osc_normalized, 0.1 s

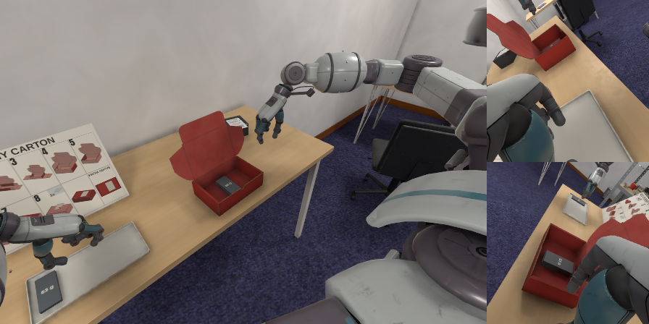R 689 -101 994, 0 0 -100, 7 100 0, 30, tips 22 23 153, 22 93 155, 9 54 93. L 678 603 910, 1 -1 -100, -9 100 -2, 34, tips 23 -21 139, 23 -96 141, 9 -54 92. Base. Camera 144 453 1480, 62 -48 -62, -62 -78 -1

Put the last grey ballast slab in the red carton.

[0.000, 0.000, 0.000, 0.000, 0.000, 0.000, 0.49, 0.000, 0.000, 0.000, 0.000, 0.000, 0.000, 0.000, 0.000, 0.000, 0.001, 0.147, -0.022, 0.000, 0.000, 0.000, 0.42, 0.000, 0.000, 0.000, 0.000, 0.000, 0.000, 0.000, 0.000, 0.000, 0.000, 0.000, 0.000]
